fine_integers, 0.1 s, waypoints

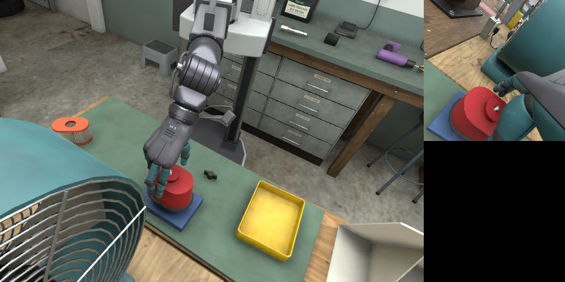R 780 112 126, 0 0 -100, 97 -24 0, 91, tips 15 -6 122, 24 100 120, 7 101 123, -9 31 79, -18 32 70. Camera 1111 240 610, -70 -10 -71, -28 95 13
77998,11193,12637,-24743,-19333,58,9091,1451,-552,12191,2407,9983,12035,656,10095,12303,-855,3136,7854,-1805,3216,7025

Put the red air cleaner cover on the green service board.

78001,11195,11728,-24744,-19347,40,9115,1454,-581,12187,2402,10007,12050,650,10069,12298,-856,3141,7746,-1769,3273,7071
